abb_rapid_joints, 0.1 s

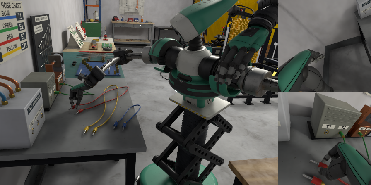R joints 75 68 -71 113 37 -85 116, 565 -342 31, 27 12 -95, 44 -90 2, 5, tips 16 31 125, 16 57 126, 7 44 64, -10 41 57, -21 41 52. L joints 134 92 -63 123 102 -108 34, 338 351 363, 0 0 -100, -100 0 0, 96, tips 15 12 123, 21 -106 124, 4 -106 125, -13 -107 122, -28 -104 102. Torso joints 176. Base. Camera 880 645 520, -56 -74 -38, -81 58 5
T_ROB_R: MoveAbsJ [74.6,67.8,-71.5,112.6,36.6,-85.4,115.8], vmax, fine, tool0;
T_ROB_R: g_MoveTo 4.6;
T_ROB_R: Set_thumb [15.6,31.3,124.8];
T_ROB_R: Set_index [15.8,57.3,126.0];
T_ROB_R: Set_middle [6.7,44.5,63.6];
T_ROB_R: Set_ring [-9.9,41.5,57.0];
T_ROB_R: Set_little [-21.3,40.7,51.6];
T_ROB_L: MoveAbsJ [133.7,91.7,-62.9,123.4,102.4,-107.8,33.6], vmax, fine, tool0;
T_ROB_L: g_MoveTo 96.0;
T_ROB_L: Set_thumb [15.0,12.0,123.1];
T_ROB_L: Set_index [21.1,-105.7,124.2];
T_ROB_L: Set_middle [4.0,-106.2,125.3];
T_ROB_L: Set_ring [-12.6,-106.9,121.5];
T_ROB_L: Set_little [-28.1,-104.4,102.2];
Set_torso [176.3];
Set_base [0.0,0.0,0.0];

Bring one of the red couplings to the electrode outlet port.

T_ROB_R: MoveAbsJ [74.8,67.9,-71.2,112.8,36.9,-85.8,115.5], vmax, fine, tool0;
T_ROB_R: g_MoveTo 0.0;
T_ROB_R: Set_thumb [16.6,41.1,122.7];
T_ROB_R: Set_index [17.2,49.2,123.6];
T_ROB_R: Set_middle [6.7,44.3,63.4];
T_ROB_R: Set_ring [-10.4,41.9,56.6];
T_ROB_R: Set_little [-21.0,40.6,51.7];
Set_base [0.0,0.1,0.0];
